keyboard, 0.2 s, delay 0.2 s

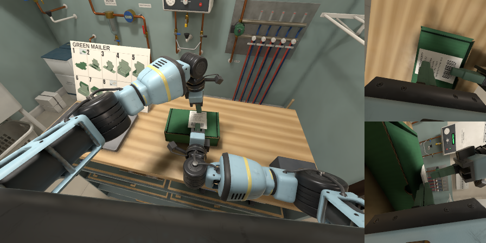R 62 468 382, 12 18 98, 2 -98 18, 0. L 72 449 463, 18 98 2, -12 5 -99, 0. Base. Head 6 49. Camera 1415, 0 75 66, 100 0 0

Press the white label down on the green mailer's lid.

R> x1 L> f14
